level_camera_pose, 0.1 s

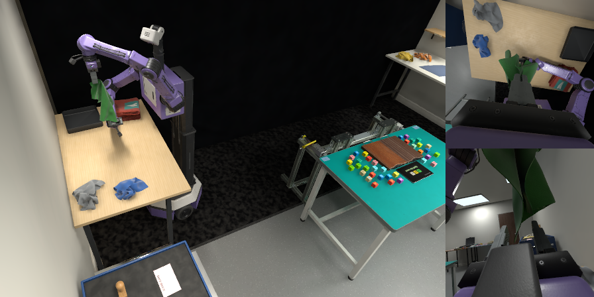R -564 1117 1483, 37 -57 -73, -89 0 -46, 50. L -636 841 1479, 0 100 -1, -45 1 89, 2. Base. Camera 2219, 5 65 76, 100 -8 0
R359779621537443427411500454050 L341710620500600499455501589002 B500500500

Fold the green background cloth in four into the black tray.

R358778624537443427411500454050 L341710620500600499455501589000
